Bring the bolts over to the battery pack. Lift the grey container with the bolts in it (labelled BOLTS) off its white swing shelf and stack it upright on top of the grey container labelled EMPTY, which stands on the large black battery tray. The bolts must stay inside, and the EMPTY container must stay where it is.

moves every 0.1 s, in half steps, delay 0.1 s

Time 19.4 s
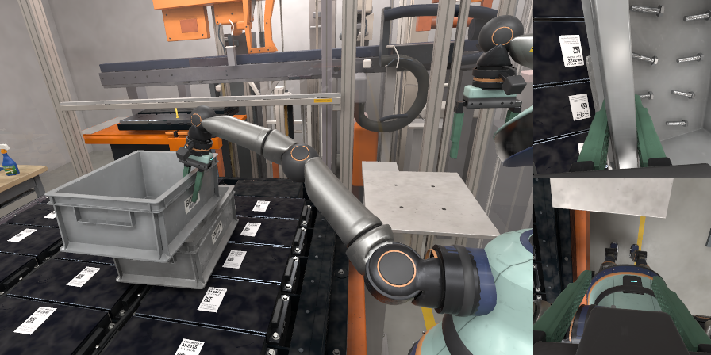C524 R607567414500600501597500475080e662541382 L437602460468595501408468521023e516567424

L496498509503500516500
L495504507
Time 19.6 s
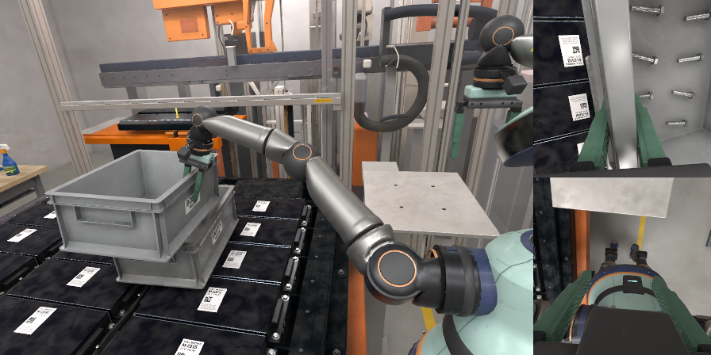C524 R607567414500600501597500475080e662541382 L438602460467594500408468521023e516567424

L499504504
L498500502
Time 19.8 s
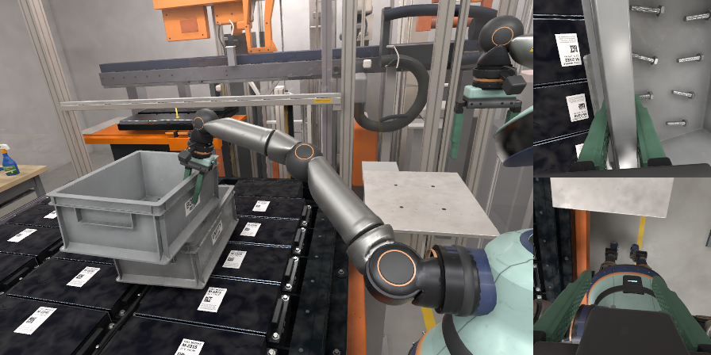C524 R607568415500600501597500475080e662541382 L437605461466594501408467521023e518567425

L500498502
L502494502
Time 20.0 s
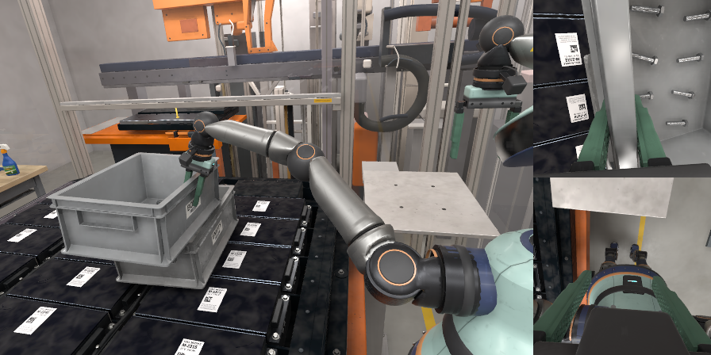C524 R607567414500600501597500475080e662541382 L438606461466594501408467521023e519567426

L509490503
L510486500
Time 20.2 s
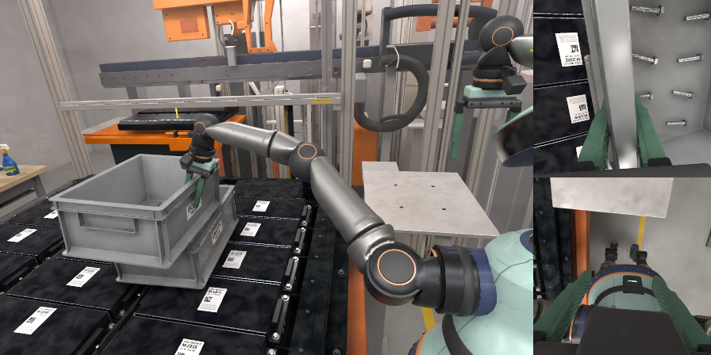C524 R607567414500600501597500475080e662541382 L438607461466594501408467521023e520568427

L508486501
L504486499502500510500
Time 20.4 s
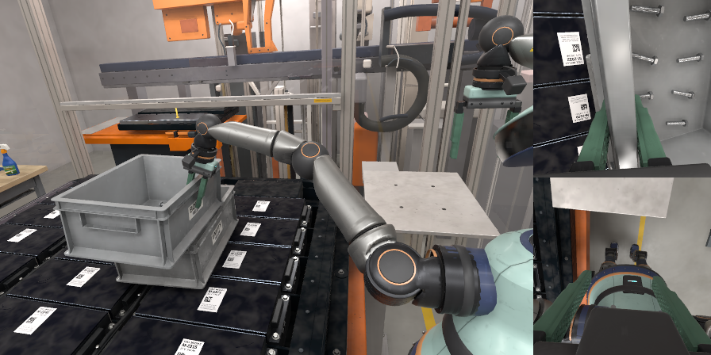C524 R607568414500600501597500475080e662541382 L439607461466594501408467521023e522567427

hold
L498486500501502506500
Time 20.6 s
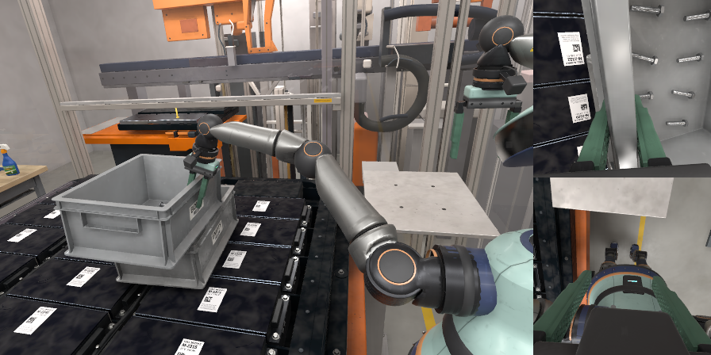C524 R607568414500600501597500475080e662541382 L440607461466594501408466521023e523567428

L496486503501502506500
L494488503501500506500
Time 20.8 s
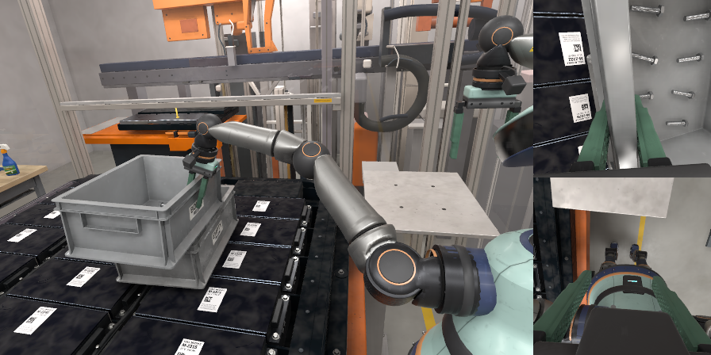C524 R607568415500600501597500475080e662541382 L439607460467594501408468521023e521567427

L492490503
L491490504504502509500
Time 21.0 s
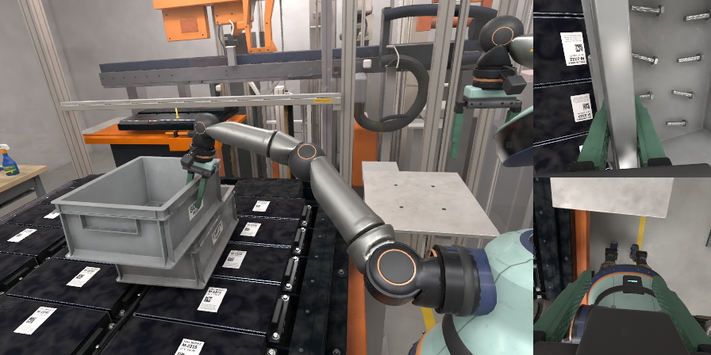C524 R607567414500600501597500475080e662541382 L439608461469595500407470521023e519568426

L489490504
L490492502504500511500
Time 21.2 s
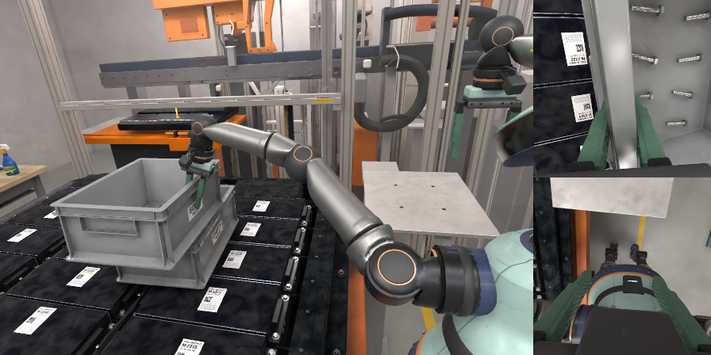C524 R607568415500600501597500475080e662541382 L438608461471596500407471521023e517568425

L494492501504498511500
L498490500
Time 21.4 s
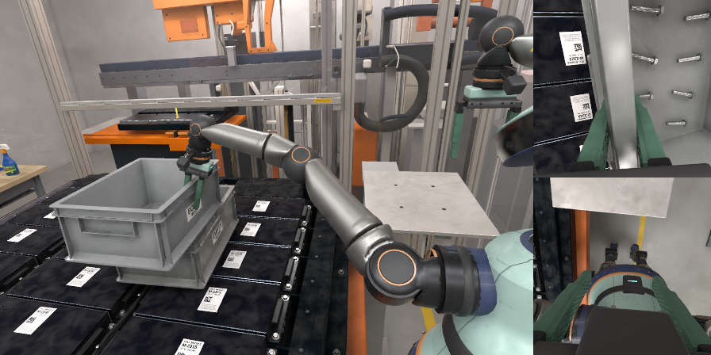C524 R607567414500600501597500475080e662541382 L437609460471596501407471521023e516569425

L498488502
hold
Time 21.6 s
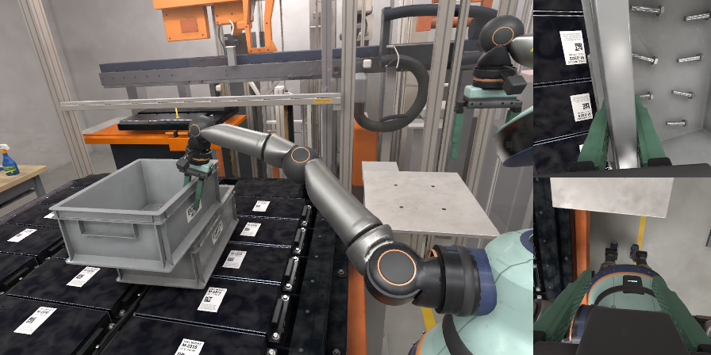C524 R607567414500600501597500475080e662541382 L438609460471596502407471521023e516568425

hold
L496488503504500513534
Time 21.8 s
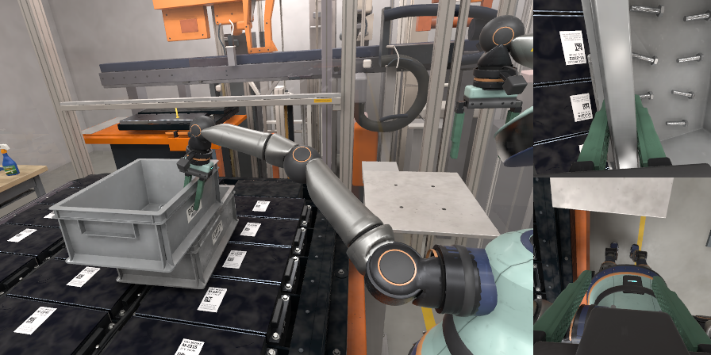C524 R607567414500600501597500475080e662541382 L438609460471596502406471521023e516568425

L494496503502500502500
L498504500499500496500
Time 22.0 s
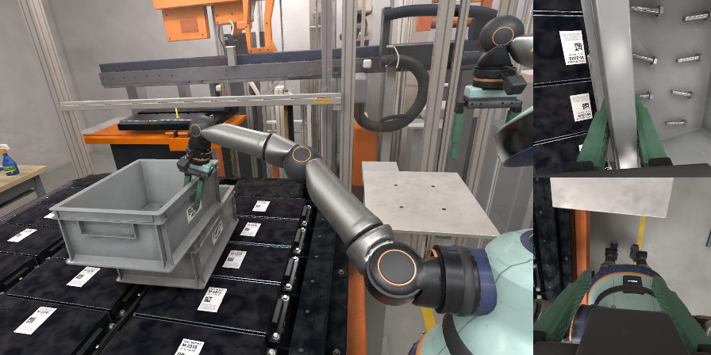C524 R607567414500600501597500475080e662541382 L437608461469595502407469521028e517568425

hold
hold
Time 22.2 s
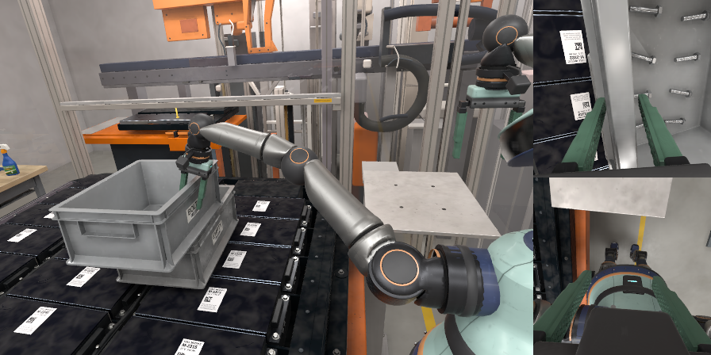C524 R608567414500600501597501475080e662541382 L437608460471596502406472521046e514569424

L502498502
L502498500
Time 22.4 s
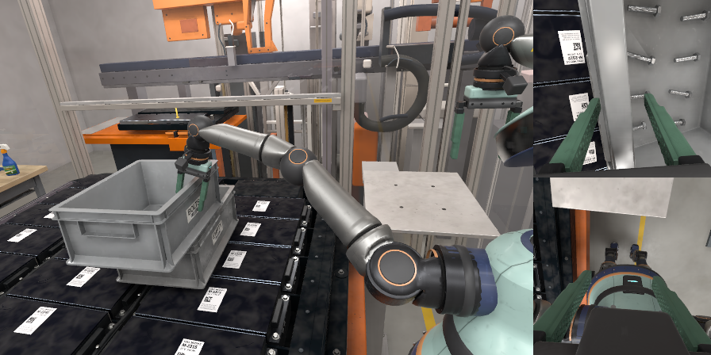C524 R607568414500600501597500475080e662541382 L437609461471596502407471521057e514569424

L499500494
L496498489502502502500
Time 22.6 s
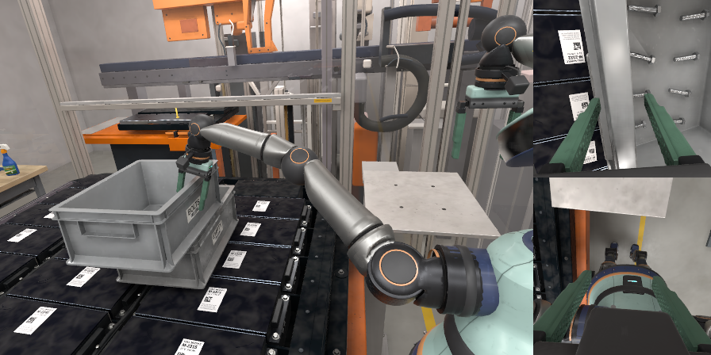C524 R608567414500600501597501475080e662541382 L437608461471596502407471521057e515569424

L496494476505502503500
L496490464507502503500
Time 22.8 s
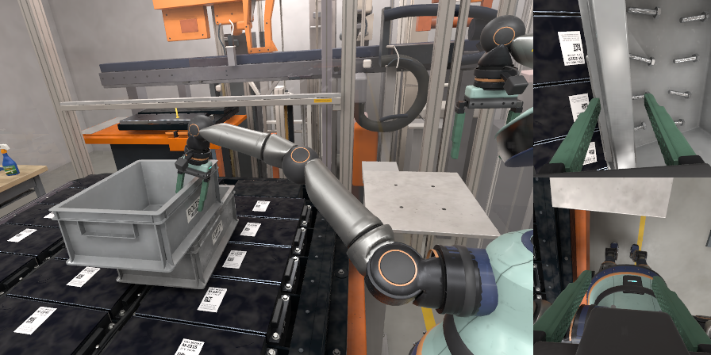C524 R607568414500600501597500475080e662541382 L437608460470595503407470521057e516568425

L494488454507502503500
L491488451507502505500
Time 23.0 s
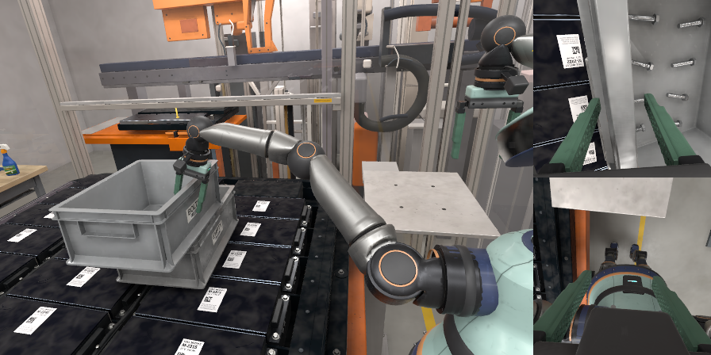C524 R608567414500600501597500475080e662541382 L436607456469595506407469521057e519565425

L491486451507504505500
L491486451507504505500
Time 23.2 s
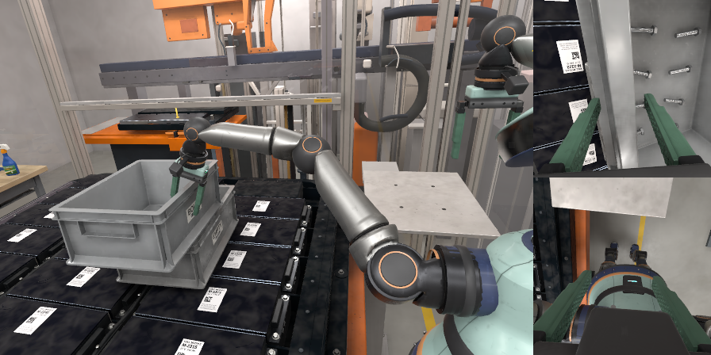C524 R608567414500600501597500475080e662541382 L435606450467594509408466521057e522562424

L489488449507502505500
L489490451507502505500
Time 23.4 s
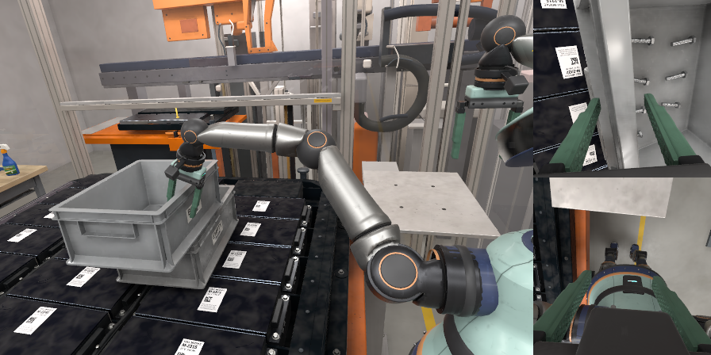C524 R608567414500600501597500475080e662541382 L434604445466593512409464521057e524558422

L491490463507502505500e504474479
L493492473e501480482
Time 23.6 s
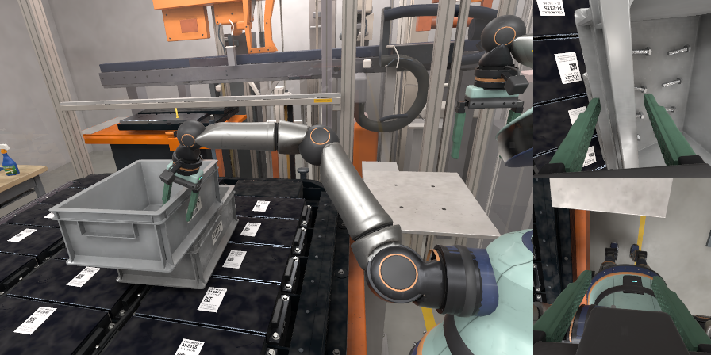C524 R608567414500600501597500475080e662541382 L433603439464592515410462521057e525555420

L495496485e498492490
L497498496500500500500e500498498
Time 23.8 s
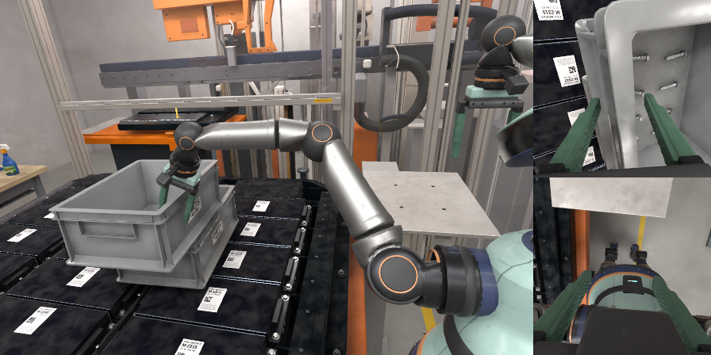C524 R608567414500600501597500475080e662541382 L432602436463592517411460521057e525553418

L500500500
hold
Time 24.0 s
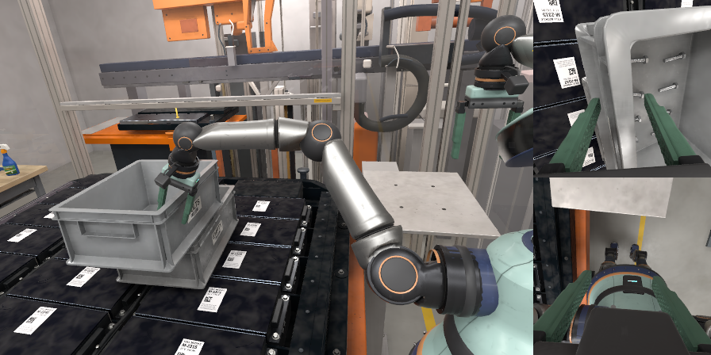C524 R608567414500600501597500475080e662541382 L432602436463591517411460521057e525553417

L500500500500500500460
L500500500500500500460
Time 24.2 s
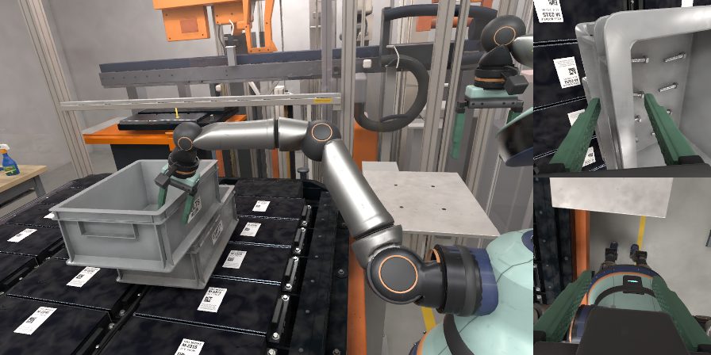C524 R608567414500600501597501475080e662541382 L432602436463591517411460521057e525553417

L500500500500500500460
L500500500500500500460
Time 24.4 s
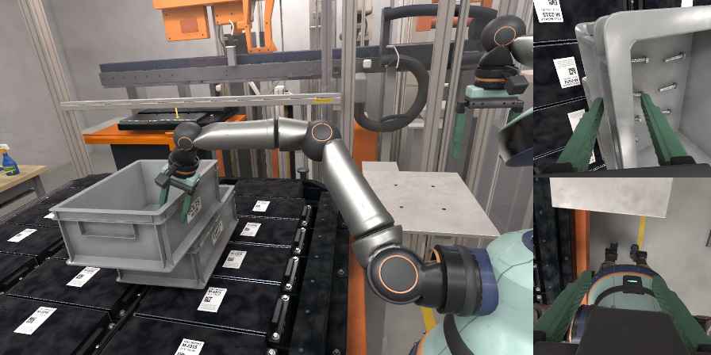C524 R608567414500600501597500475080e662541382 L432602436463591517411460521044e525553417

L500500500500500500465
hold
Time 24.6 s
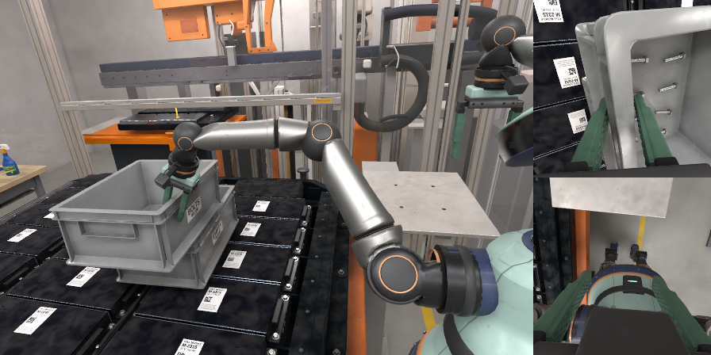C524 R608567414500600501597501475080e662541382 L432602436464592517410461521027e525553417

hold
L497496505
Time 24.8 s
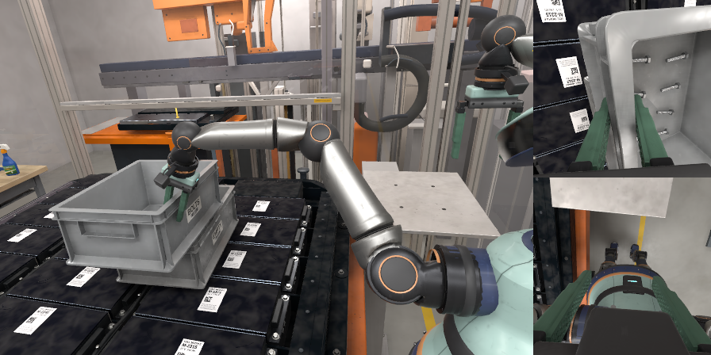C524 R608567414500600501597500475080e662541382 L432602435465592517410462521025e524553417

L498494511499502506500
L500492520
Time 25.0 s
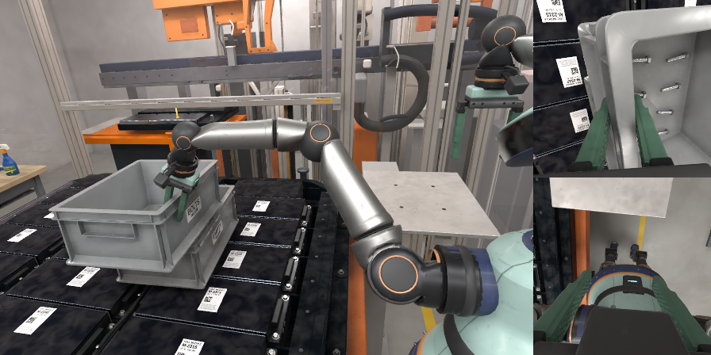C524 R608567414500600501597501475080e662541382 L432602436465592517410462521025e524553417

L501494530
L504494536
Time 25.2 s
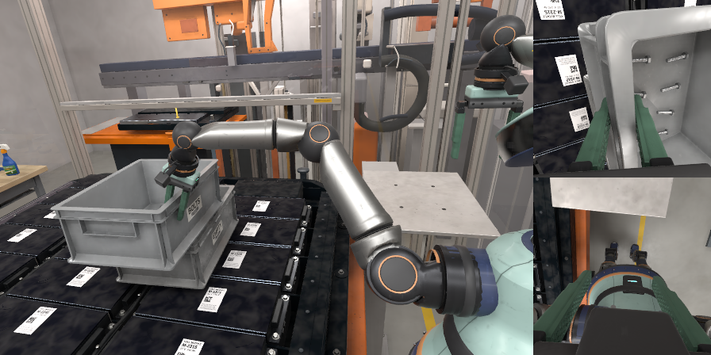C524 R607567414500600501597500475080e662541382 L433602438465592517410462521025e524553418

L507494539
L507492539
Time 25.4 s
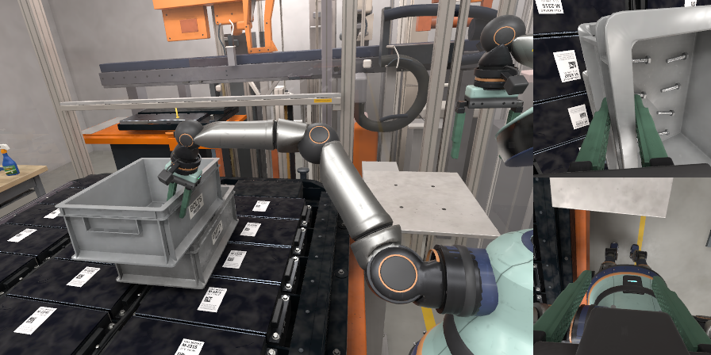C524 R608567414500600501597500475080e662541382 L433603441465592516410462521025e524555419

L507492539
L507494537
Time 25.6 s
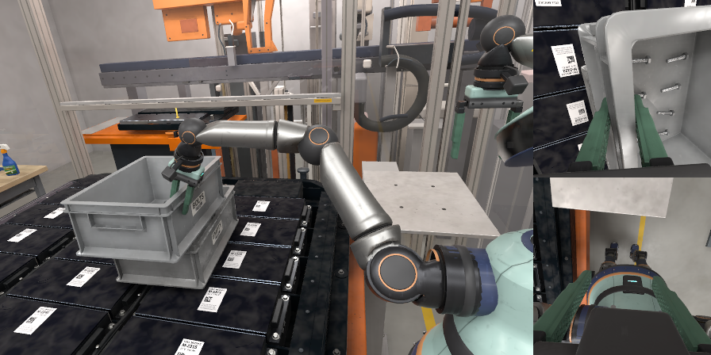C524 R607567414500600501597500475080e662541382 L434603446465592516410462521025e525556420

L507494537501502506500
L507494537
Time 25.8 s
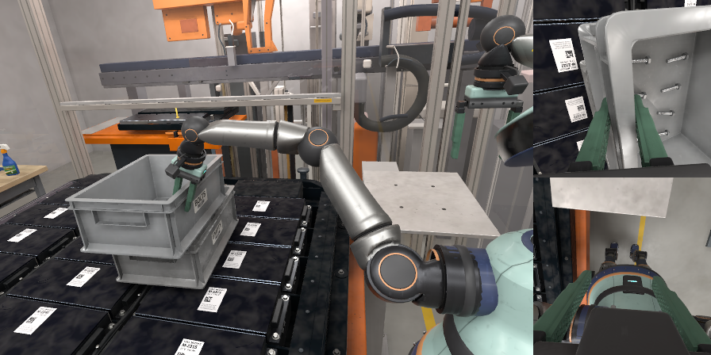C524 R607567414500600501597500475080e662541382 L435603450465592516410462521025e525557422

L509494537
L509494537
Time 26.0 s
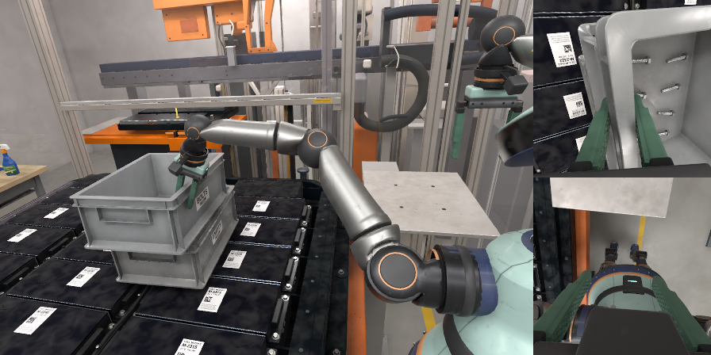C524 R607567414500600501597500475080e662541382 L436603454465592516410462521025e524559423

L506494535
L506494535501502506500
